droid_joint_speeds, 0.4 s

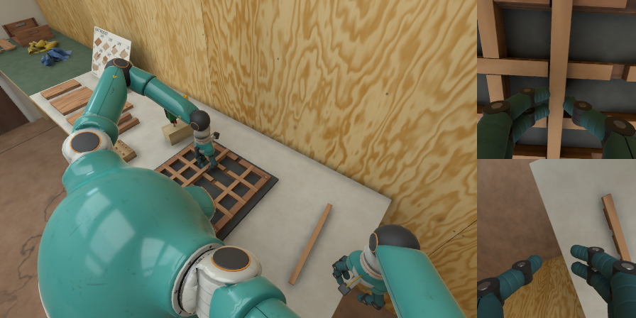R joints 71 125 -70 135 104 -68 -44, 267 -422 145, 0 0 -100, 28 96 0, 34, tips 0 -26 145, 12 25 146, -12 25 147. L joints 101 70 -102 124 -94 64 -15, 376 206 43, -1 1 -100, 0 -100 -1, 12, tips 0 15 144, 12 -14 146, -12 -14 146. Torso joints 464. Base. Camera -32 -346 794, 50 46 -73, 65 -76 -3

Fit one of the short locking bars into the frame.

[0.00, 0.00, 0.00, 0.00, 0.00, 0.00, 0.00, 0.73, 0.000, 0.000, 0.000, 0.000, 0.000, 0.000, 0.000, 0.000, 0.000, 0.03, -0.08, -0.02, -0.05, -0.02, 0.11, 0.05, 1.00, 0.000, 0.003, 0.002, 0.000, 0.004, -0.003, 0.000, 0.000, 0.000, 0.000, 0.000, 0.000, 0.000]
